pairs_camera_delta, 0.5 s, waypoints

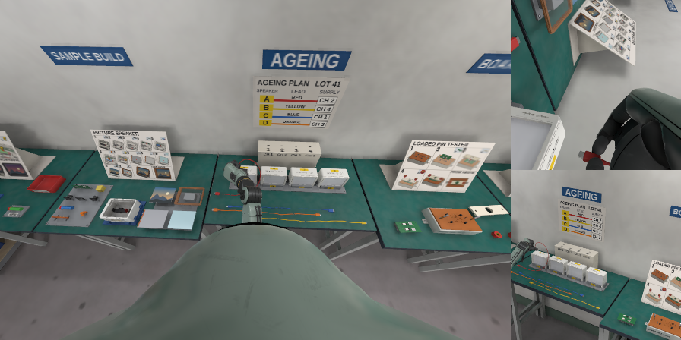R -84 -13 886, 23 -38 89, -94 -33 10, 0, tips 22 41 128, 24 67 131, 8 54 76, -13 52 68. Base. Camera 1676, 0 -58 -81

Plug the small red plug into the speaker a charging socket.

position x=-18 y=-13 z=+33 rotation rx=+8.8 ry=-6.9 rz=-13.8 grip=+1 thumb thumb_x=+0 thumb_y=+3 thumb_z=-2 index index_x=+1 index_y=-3 index_z=-3 middle middle_x=+0 middle_y=+0 middle_z=+2 ring ring_x=+0 ring_y=+0 ring_z=+0 | base forward=+0 left=+0 turn_left=+0.0
